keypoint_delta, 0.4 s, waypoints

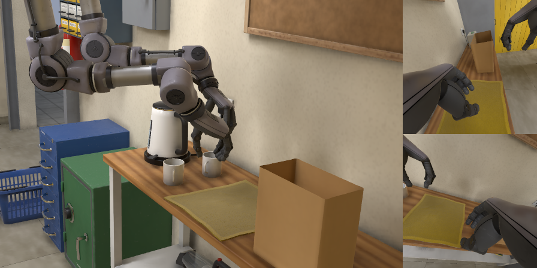R 36 451 1295, -7 97 24, 96 0 27, 31, tips 15 24 124, 23 70 125, 5 70 125, -13 70 122, -33 71 109. L 57 466 1528, -17 94 -30, -87 0 50, 31, tips 15 -24 124, 23 -70 125, 5 -70 125, -13 -70 122, -33 -71 109. Base. Camera 1453, 1 30 95, 100 -4 0

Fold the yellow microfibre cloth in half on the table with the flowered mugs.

R500499499506501502497501500t500500500i500500500m500500500r500500500l500500500 L501500499503500499495500503t500500500i500500500m500500500r500500500l500500500 B557434638
